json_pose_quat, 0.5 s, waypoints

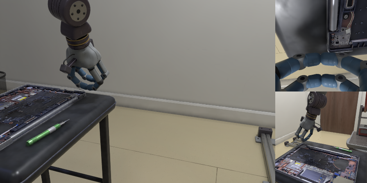R 750 -397 513, 6 -40 -92, 100 -3 8, 0, tips 18 -7 130, 18 6 130, -18 6 130, -18 -6 130. Camera 374 237 751, 31 -89 -34, -94 -33 0
{"arm": {"position": [0.750, -0.397, 0.513], "rotation": [0.167, 0.709, 0.675, -0.120], "gripper": 0.000, "thumb": [0.018, -0.007, 0.130], "index": [0.018, 0.006, 0.130], "middle": [-0.018, 0.006, 0.130], "ring": [-0.018, -0.006, 0.130]}}

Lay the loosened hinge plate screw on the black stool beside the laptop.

{"arm": {"position": [0.725, -0.338, 0.497], "rotation": [0.133, 0.713, 0.687, -0.047], "thumb": [0.018, -0.004, 0.128], "index": [0.018, 0.002, 0.128], "middle": [-0.018, 0.001, 0.127], "ring": [-0.018, -0.001, 0.128]}}
